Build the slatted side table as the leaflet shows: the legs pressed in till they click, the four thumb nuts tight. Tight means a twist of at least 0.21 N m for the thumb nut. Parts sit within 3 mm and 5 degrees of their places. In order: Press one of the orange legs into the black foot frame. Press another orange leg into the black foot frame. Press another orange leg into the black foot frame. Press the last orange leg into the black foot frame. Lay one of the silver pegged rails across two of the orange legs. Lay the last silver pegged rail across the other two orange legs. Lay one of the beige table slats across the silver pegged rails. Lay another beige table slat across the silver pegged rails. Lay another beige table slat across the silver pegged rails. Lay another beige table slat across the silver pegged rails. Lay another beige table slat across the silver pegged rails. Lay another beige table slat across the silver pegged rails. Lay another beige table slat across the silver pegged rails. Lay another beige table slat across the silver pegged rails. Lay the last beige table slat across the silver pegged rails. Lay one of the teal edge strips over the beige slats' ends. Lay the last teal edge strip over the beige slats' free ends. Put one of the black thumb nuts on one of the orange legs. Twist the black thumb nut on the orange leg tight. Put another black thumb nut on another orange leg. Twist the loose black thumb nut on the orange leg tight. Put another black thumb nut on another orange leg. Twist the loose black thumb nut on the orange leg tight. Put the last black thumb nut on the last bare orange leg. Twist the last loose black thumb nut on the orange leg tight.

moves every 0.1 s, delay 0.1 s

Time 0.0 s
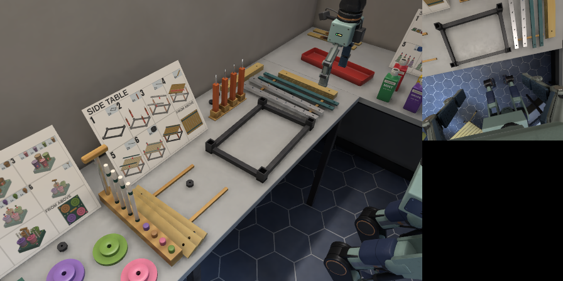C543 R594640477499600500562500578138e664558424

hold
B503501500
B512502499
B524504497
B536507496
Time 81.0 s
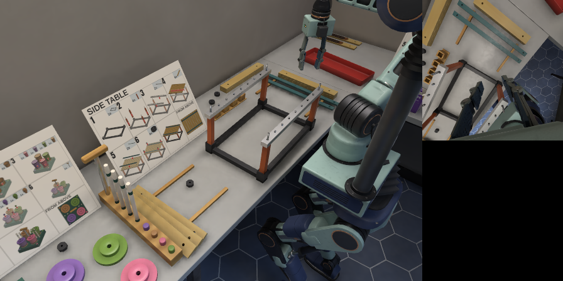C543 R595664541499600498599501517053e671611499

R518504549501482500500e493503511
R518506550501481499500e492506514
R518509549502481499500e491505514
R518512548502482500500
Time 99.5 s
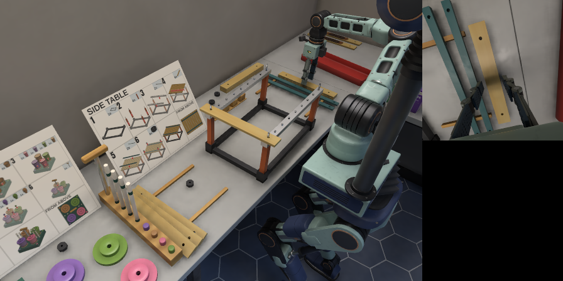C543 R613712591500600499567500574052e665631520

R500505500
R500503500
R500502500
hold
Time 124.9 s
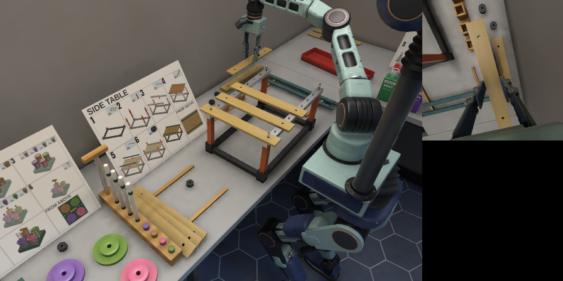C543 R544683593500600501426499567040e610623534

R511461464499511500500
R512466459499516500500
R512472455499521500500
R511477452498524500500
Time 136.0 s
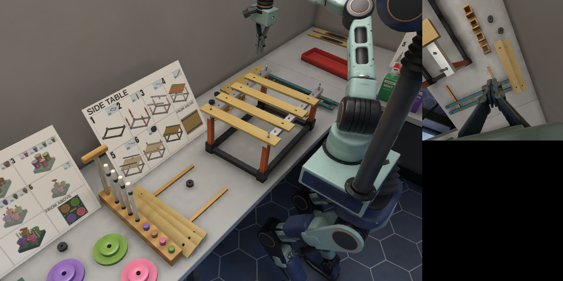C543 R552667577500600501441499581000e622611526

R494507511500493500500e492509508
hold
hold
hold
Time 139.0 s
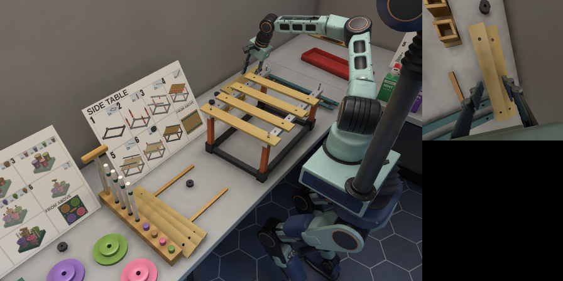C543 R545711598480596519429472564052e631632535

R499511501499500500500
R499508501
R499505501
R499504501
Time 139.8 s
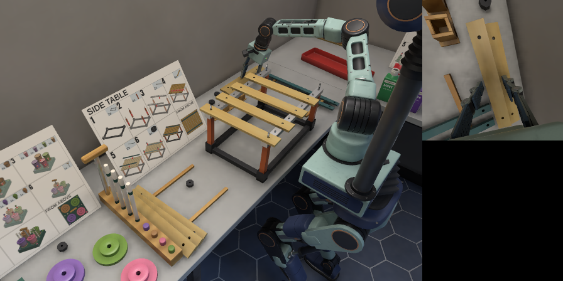C543 R544716599480596518429473565052e630634537

R500500500500500500460
R500500500500500500460
R500500500500500500490
R500500500500500500490
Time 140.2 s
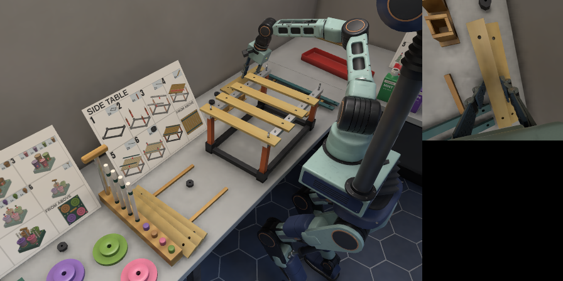C543 R544716599480596518429473565040e630634537

R500500500500500500490
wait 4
R501492499
R502483498
R505472496e505489495
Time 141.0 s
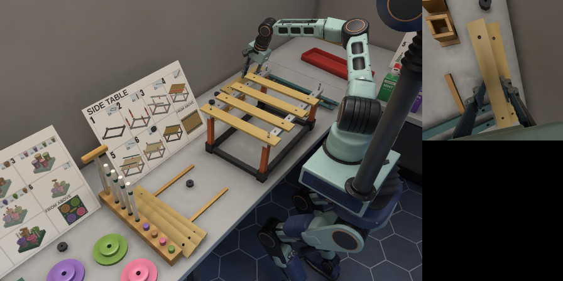C543 R544715599480596518429473565040e630634536

R507464494e508485492
R509457492e508479490
R510452490e508476488
R511451490499500499500e506477487
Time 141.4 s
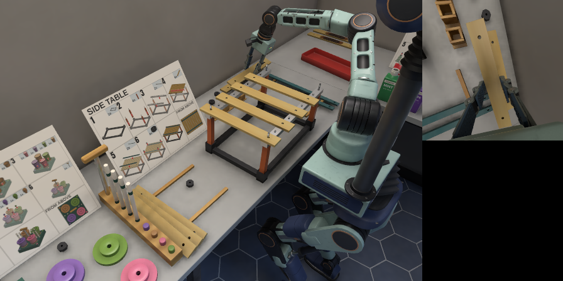C543 R547700596479596518429473565040e634626533

R511452489499502499500e505477486
R512453484499506499500e506474484
R514457478498511498500e507472480
R516463471497516498500
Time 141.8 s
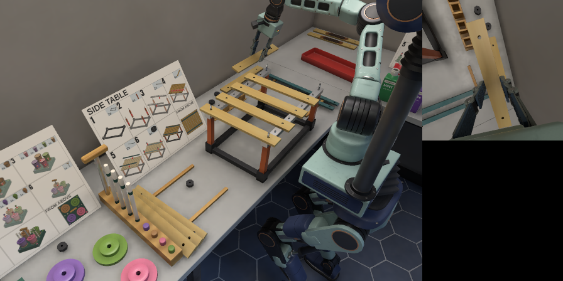C543 R552679591481596518431474568040e637616526

R517469466496521497500
R519474461495526497500
R519479456495530498500e504468467
R520484454494532498500e504472466
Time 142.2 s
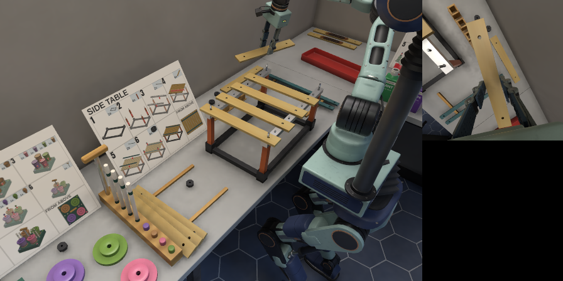C543 R559664576490598518454479586040e640601514

R519489454493533498500e502474466
R519492452492535499500
R519494451492535500500
R519496452493535501500
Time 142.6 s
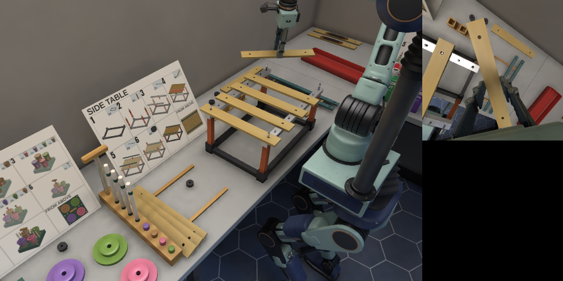C543 R568659556499599513501487599040e642589498

R517498454493534502500
R515501460494530502500
R511503469495524502500
R507505479496517501500
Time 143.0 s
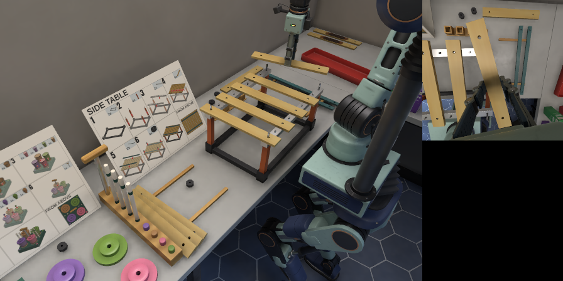C543 R576658535500600504552497586040e645581477

R505505487497510501500
R503505494498506501500
R501504497
R500503499
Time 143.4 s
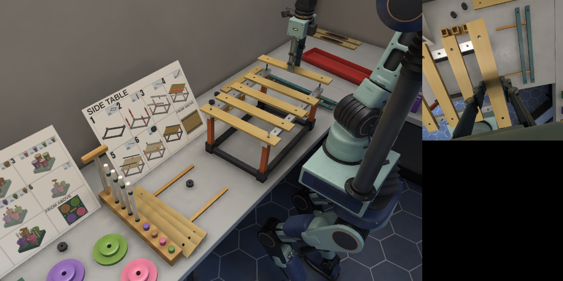C543 R578660530499600500563500577040e646581475

hold
hold
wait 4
R499500500
R499503500501500499500
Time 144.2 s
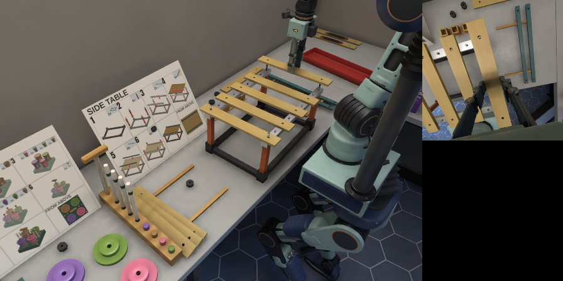C543 R577660530499600500563501578040e646581475

R499505500
R499505500
R500504500
R501505500
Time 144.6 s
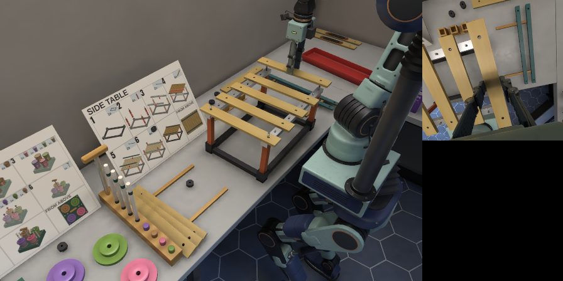C543 R577662530500600501563499578040e645580475

R501505500
R500505500
R500504500
R500504500
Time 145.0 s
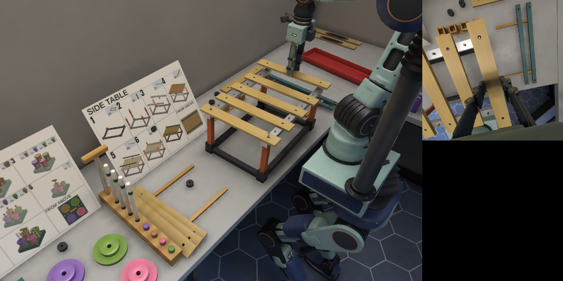C543 R577665530500600501563499577040e645581476

R500505500
R500505500
R500504500
hold
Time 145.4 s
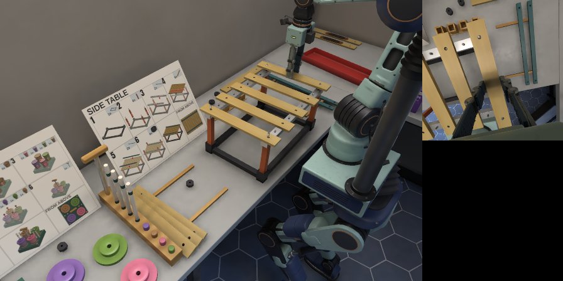C543 R577666530500600501563499577040e645580476

hold
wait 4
R500500500
R500499500500500500500
R500498500499500499500
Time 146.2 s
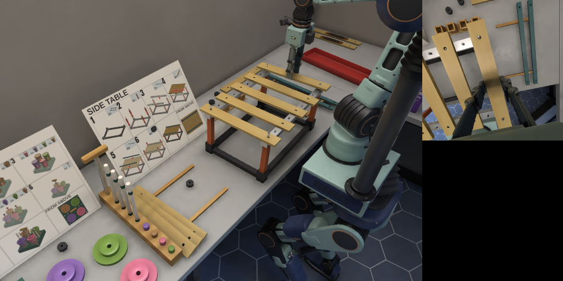C543 R577667530500600501563499578040e645580476

hold
R499499499
hold
R500500500
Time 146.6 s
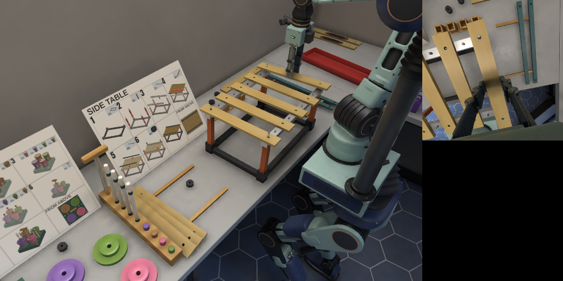C543 R577666530501600500563499578040e644580476

R500501500501500501500
R500502500501500502500
R500502500501500502500
R500501501501500501500
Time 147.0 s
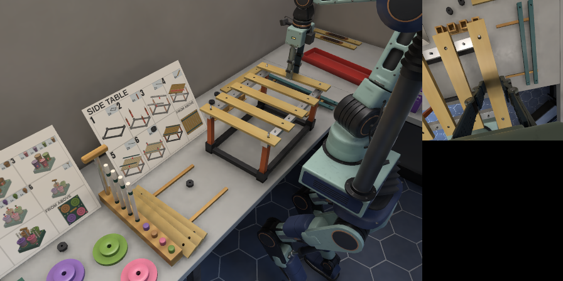C543 R577667530500600501563500577040e645581476

R500500500
hold
hold
hold
R500503500
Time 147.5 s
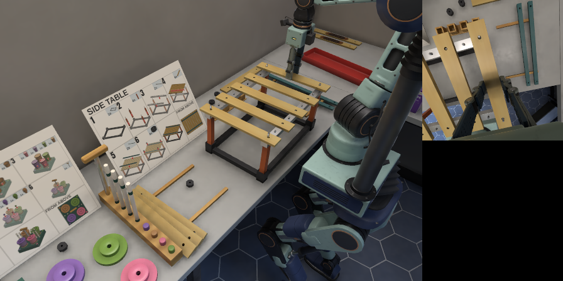C543 R577667530499600502563499577040e646581476

R500507500
R500507500
R500505500
hold
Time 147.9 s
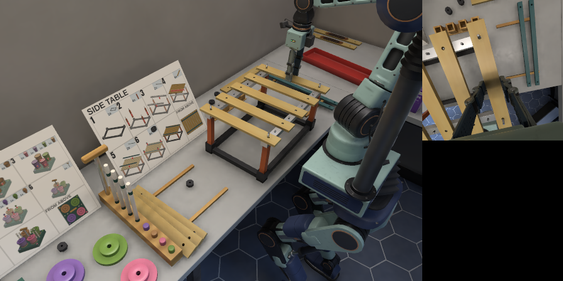C543 R577670530499600502563499577040e646581476

R500501500500500500500
hold
hold
R500501500500500500515
R500501500500500500509
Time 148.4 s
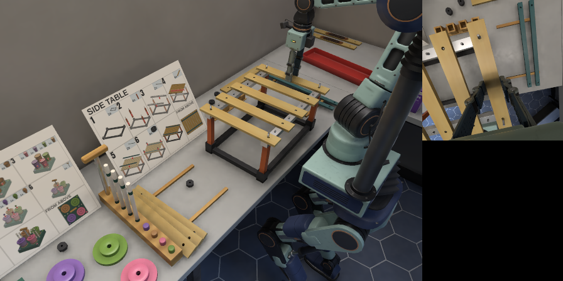C543 R577670530498600502563499577040e646581476

hold
hold
R500496500
R499488501
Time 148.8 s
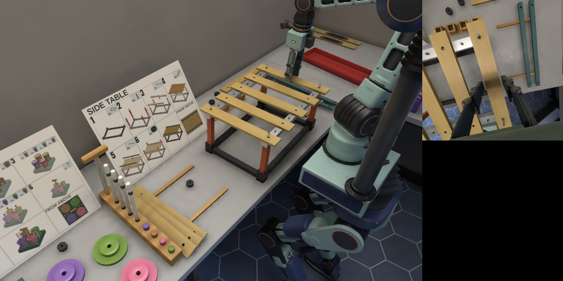C543 R577670530498600502563499577049e646581476

R497485506500495500500
R492487516500487499500
R485491528499479499503
R480496538499471500500e489514546
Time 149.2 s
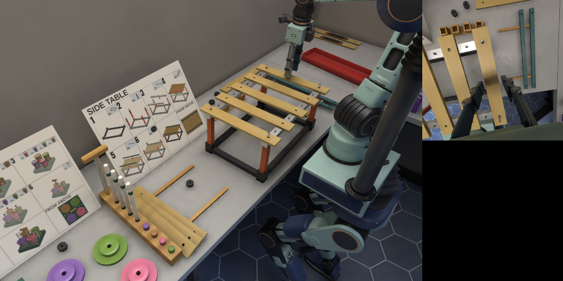C543 R575665533499600502556499583049e645581479

R477500545500465500500e489523556
R476503546501464500500e486528556
R475504546501464500500e482531553
R476505546501465500500e478532548
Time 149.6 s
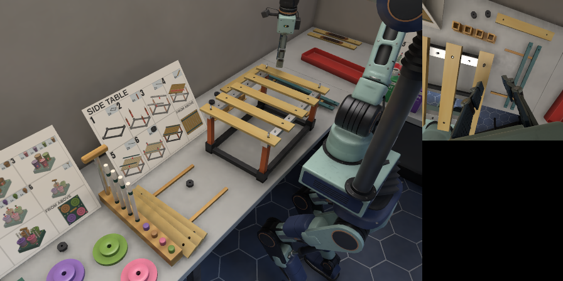C543 R566664551499600500510500599052e639590501

R476508547501465500500e474533544
R477510546502466500500e472532538
R478515544502469500500e470532533
R479522542501473500500
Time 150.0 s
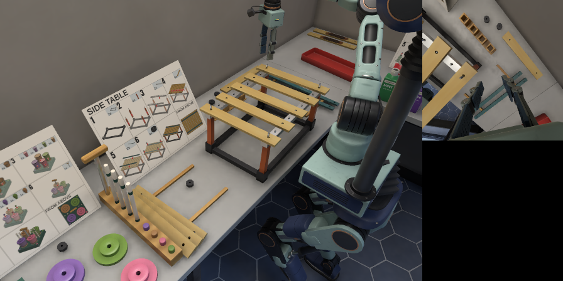C543 R555667571500600499459501591052e627605521

R481529539501479500500
R483534536502484500500
R485537532502490501500
R487540530502493501500
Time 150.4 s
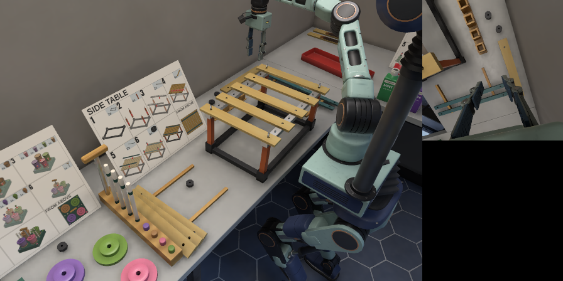C543 R547679588501600498431502572052e613619532

R488543527502496501500e481531513
R489544525e481532512
R490541522e481529509
R492535519
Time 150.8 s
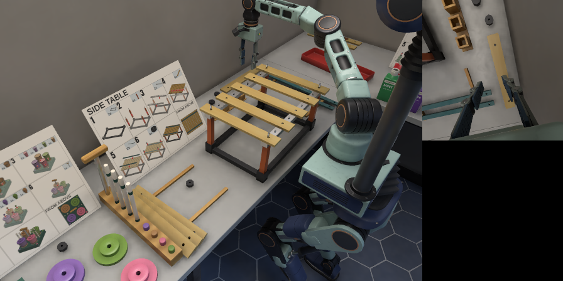C543 R541698599501600499426501567052e603633537

R494528515
R497519511
R498511507
R499506505
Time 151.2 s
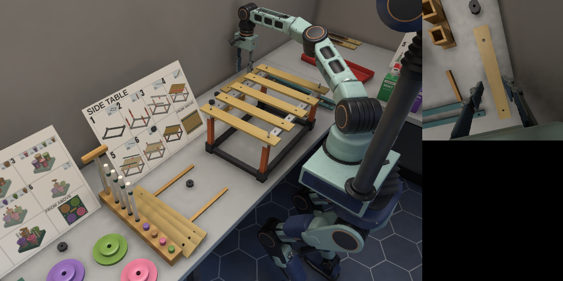C543 R538710605500600500426500567052e595642539

R499504502500500500500
R499502501
hold
hold
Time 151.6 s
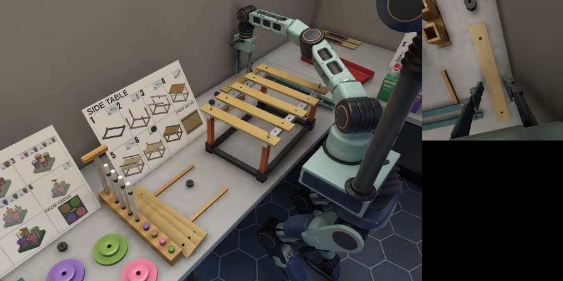C543 R538712607500600500426500567052e593644538

hold
hold
R500505499
R500510498
R500511499
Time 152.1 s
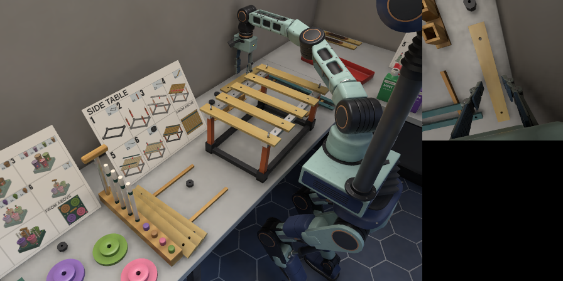C543 R538713607500600500426500567052e594644539

R500508500
R500505500
R500504500
hold
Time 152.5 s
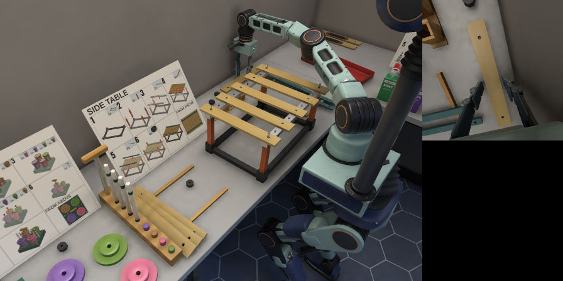C543 R538717606500600500426500567052e595645539

hold
R500500500500500500460
R500500500500500500460
R500500500500500500460
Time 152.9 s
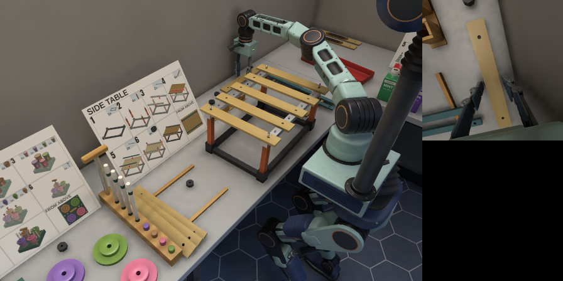C543 R538717606500600500426500567050e595645539

R500500500500500500460
R500500500500500500490
R500500500500500500490
R500500499500500500490
